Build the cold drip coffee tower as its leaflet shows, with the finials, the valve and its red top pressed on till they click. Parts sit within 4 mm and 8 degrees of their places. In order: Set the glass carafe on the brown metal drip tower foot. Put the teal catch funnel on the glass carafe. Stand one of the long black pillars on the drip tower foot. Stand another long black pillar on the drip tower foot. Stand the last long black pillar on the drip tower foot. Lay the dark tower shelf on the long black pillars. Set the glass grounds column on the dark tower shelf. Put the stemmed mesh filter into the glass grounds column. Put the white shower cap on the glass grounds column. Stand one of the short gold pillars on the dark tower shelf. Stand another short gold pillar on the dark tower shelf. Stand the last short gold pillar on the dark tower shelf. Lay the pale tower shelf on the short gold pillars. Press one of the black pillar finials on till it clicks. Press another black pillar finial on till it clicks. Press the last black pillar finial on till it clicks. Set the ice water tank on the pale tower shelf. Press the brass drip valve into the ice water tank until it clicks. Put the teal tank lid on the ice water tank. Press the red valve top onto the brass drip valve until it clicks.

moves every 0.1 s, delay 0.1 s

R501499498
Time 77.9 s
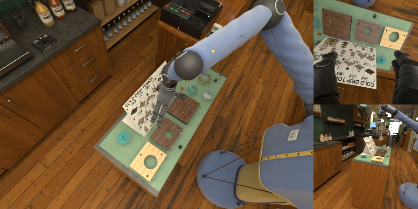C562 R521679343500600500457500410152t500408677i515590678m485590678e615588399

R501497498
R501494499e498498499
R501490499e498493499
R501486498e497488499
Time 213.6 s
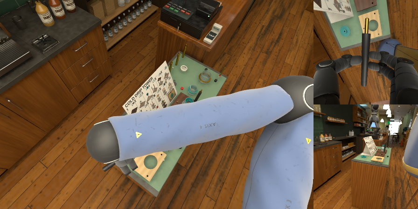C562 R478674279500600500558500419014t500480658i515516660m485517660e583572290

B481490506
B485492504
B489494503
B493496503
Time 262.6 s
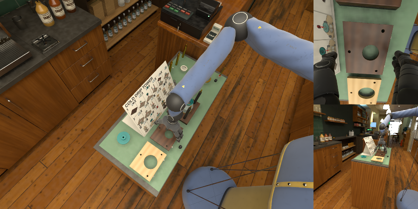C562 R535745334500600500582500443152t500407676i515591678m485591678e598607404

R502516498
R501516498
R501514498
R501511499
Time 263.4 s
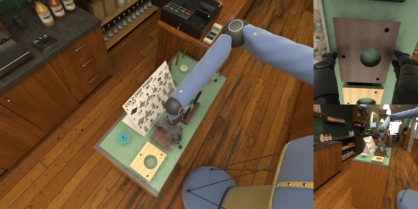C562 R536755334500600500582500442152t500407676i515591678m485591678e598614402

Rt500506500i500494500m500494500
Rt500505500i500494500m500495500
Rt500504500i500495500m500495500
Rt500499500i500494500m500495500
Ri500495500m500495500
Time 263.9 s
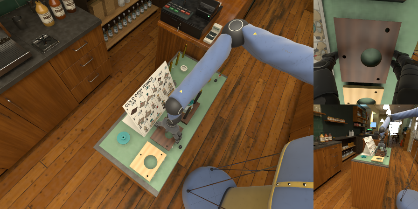C562 R536755334500600500582500442146t500414676i515583678m485583678e598614402

Rt500504502i500497501m500498501
Rt500516504i500493502m500494502
Rt500525506i500487504m500487504
Rt500525505i500483504m500484504
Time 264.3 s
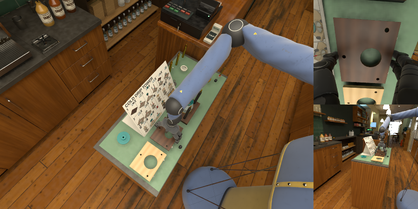C562 R536755334500600500582500442144t500415677i515581678m485581678e598614402

Rt500524504i500480504m500481504
Rm500481503
hold
Rt500523504
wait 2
R500492499
R500485499
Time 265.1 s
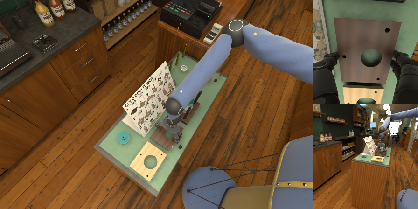C562 R536755334500600500582500442142t500416677i515581678m485581678e598614402

R500481499e501487503
R501482498
R500487498
hold
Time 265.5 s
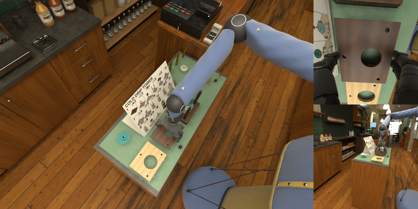C562 R536748334500600500582500442142t500416677i515581678m485581678e598609403

hold
hold
hold
R500488498
R500477498
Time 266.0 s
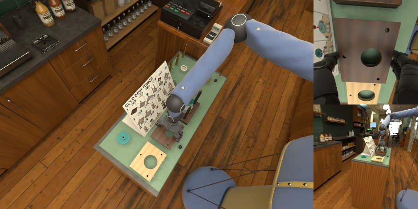C562 R536747334500600500582500442142t500416677i515581678m485581678e598608403

R501465498
R501456499e504473506
R500450499e504467506
R501448500e506467507
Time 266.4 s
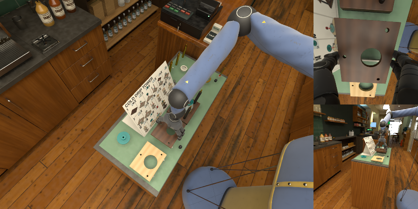C562 R536733334500600500582501442142t500416677i515581678m485581678e600599405

R505448506e512468509
R508450513e519467514
R516460522e527474518
R520467531e534478521
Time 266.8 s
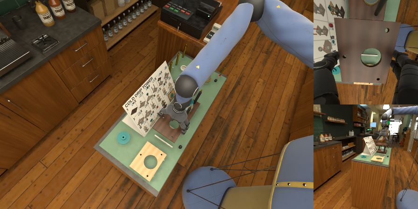C562 R538711337499600500582501442142t500416677i515581678m485581678e605584410

R524479537e540486524
R526487540e544492525
R528493541e545495523
R528496542
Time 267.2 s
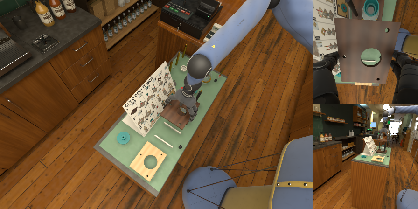C562 R549701353499600500582501442142t500416677i515581678m485581678e623577420

R528496542501501499500
R527496540
R525498538e541499514
R522501533501500500500e534500510
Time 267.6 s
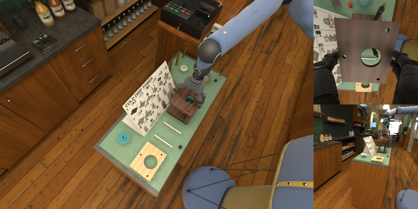C562 R562700372500600500581500442142t500416677i515581678m485581678e644576428

R513507521
R506512508
R502508501
hold
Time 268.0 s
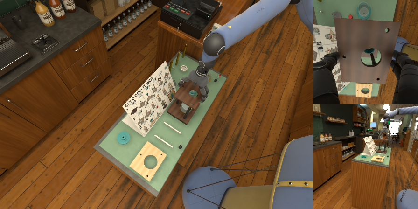C562 R568703382500600501581500442142t500416677i515581678m485581678e654578431

hold
R501498498
R501499498
R500503499
